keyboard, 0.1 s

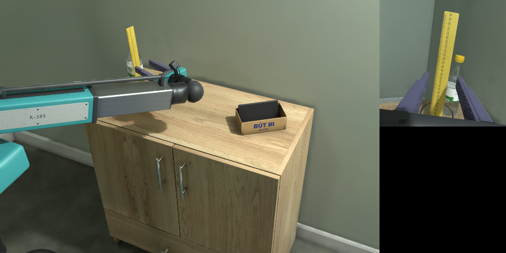R -211 960 1558, -68 5 73, 73 0 68, 56. Camera 1943, -3 63 78, 100 4 0

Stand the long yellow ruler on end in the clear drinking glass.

> d10 r5 s10
